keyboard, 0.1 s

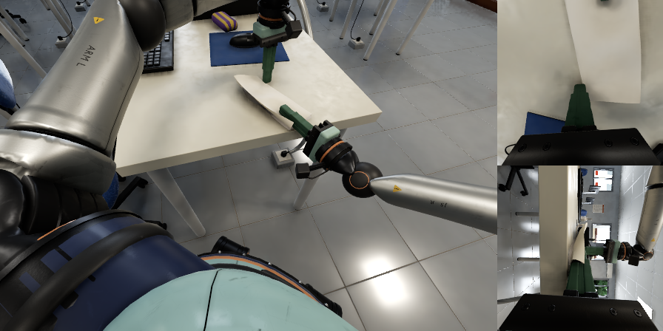R 88 326 379, -55 -1 84, 6 -100 3, 0. L 52 329 522, -1 100 2, -84 0 -54, 0. Camera 1082, 0 83 56, 100 0 0

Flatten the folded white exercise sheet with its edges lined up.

L> r4
